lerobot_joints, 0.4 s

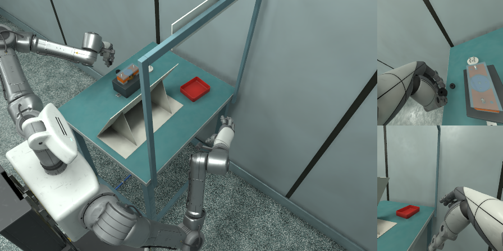R joints 27 24 -3 129 38 -74 41, 644 -168 165, 34 63 -70, 89 2 45, 104, tips 9 -10 133, 25 112 135, 7 113 135, -11 113 131. L joints 110 97 -120 124 60 -65 93, 582 498 144, -1 1 -100, -79 -61 0, 18, tips 15 -32 134, 26 -67 135, 6 -65 135, -11 -47 60. Torso joints 640. Base. Camera -19 -591 1220, 45 39 -80, 70 -71 5
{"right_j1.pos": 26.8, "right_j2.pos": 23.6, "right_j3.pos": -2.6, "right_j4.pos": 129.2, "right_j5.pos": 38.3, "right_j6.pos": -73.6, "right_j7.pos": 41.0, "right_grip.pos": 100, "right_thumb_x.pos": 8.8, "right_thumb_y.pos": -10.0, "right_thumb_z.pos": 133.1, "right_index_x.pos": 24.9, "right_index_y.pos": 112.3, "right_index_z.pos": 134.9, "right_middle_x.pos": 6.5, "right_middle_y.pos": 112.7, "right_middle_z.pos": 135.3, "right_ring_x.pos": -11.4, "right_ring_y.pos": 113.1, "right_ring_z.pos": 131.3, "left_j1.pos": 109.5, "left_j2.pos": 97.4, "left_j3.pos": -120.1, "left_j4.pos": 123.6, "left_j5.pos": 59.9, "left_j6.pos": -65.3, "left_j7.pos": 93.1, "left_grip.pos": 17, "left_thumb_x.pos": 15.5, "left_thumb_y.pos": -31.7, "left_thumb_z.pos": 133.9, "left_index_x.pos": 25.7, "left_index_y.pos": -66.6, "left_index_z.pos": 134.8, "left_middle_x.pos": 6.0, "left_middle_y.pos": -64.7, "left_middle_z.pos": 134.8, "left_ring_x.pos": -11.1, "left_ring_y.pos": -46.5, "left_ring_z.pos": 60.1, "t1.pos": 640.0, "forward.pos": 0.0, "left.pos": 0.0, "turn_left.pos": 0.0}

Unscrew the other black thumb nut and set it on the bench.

{"right_j1.pos": 26.8, "right_j2.pos": 23.6, "right_j3.pos": -2.6, "right_j4.pos": 129.0, "right_j5.pos": 38.3, "right_j6.pos": -73.6, "right_j7.pos": 40.9, "right_grip.pos": 100, "right_thumb_x.pos": 8.8, "right_thumb_y.pos": -9.9, "right_thumb_z.pos": 133.1, "right_index_x.pos": 24.9, "right_index_y.pos": 112.2, "right_index_z.pos": 134.9, "right_middle_x.pos": 6.5, "right_middle_y.pos": 112.7, "right_middle_z.pos": 135.4, "right_ring_x.pos": -11.4, "right_ring_y.pos": 113.0, "right_ring_z.pos": 131.4, "left_j1.pos": 100.6, "left_j2.pos": 102.1, "left_j3.pos": -121.6, "left_j4.pos": 118.5, "left_j5.pos": 56.9, "left_j6.pos": -39.3, "left_j7.pos": 67.8, "left_grip.pos": 3, "left_thumb_x.pos": 13.5, "left_thumb_y.pos": -45.7, "left_thumb_z.pos": 129.9, "left_index_x.pos": 24.7, "left_index_y.pos": -59.6, "left_index_z.pos": 132.8, "left_middle_x.pos": 6.0, "left_middle_y.pos": -57.9, "left_middle_z.pos": 131.1, "left_ring_x.pos": -11.1, "left_ring_y.pos": -46.0, "left_ring_z.pos": 60.2, "t1.pos": 640.0, "forward.pos": -0.1, "left.pos": 0.0, "turn_left.pos": 0.0}
